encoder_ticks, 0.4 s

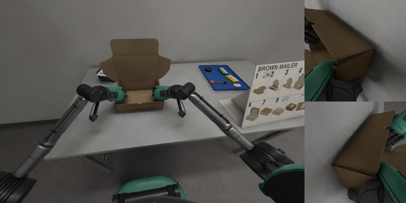R joints 30 35 -32 108 40 -55 -65, 575 -130 829, 71 -19 -68, 12 98 -15, 7, tips 19 42 124, 22 64 126, 4 64 126, -12 62 122, -27 86 109. L joints 34 31 -32 106 34 -63 -73, 590 137 840, 74 27 -61, -7 94 33, 8, tips 29 -55 112, 24 -81 128, 5 -75 123, -14 -70 120, -28 -103 103. Torso joints 224. Base. Head -8 40. Camera 147 -11 1271, 65 -10 -75, -13 -99 2
2394,2445,1689,3278,2500,1419,1314,7,19,42,124,22,64,126,4,64,126,-12,62,122,-27,86,109,2433,2402,1687,3257,2438,1328,1221,8,29,-55,112,24,-81,128,5,-75,123,-14,-70,120,-28,-103,103,224,0,0,2048,1961,2504

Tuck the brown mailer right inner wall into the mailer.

2384,2445,1689,3282,2482,1431,1317,12,19,39,124,22,67,126,4,67,126,-12,65,122,-27,88,109,2428,2403,1688,3257,2435,1334,1221,12,29,-52,112,24,-82,129,5,-78,123,-14,-73,120,-29,-105,102,223,0,0,2048,1961,2504
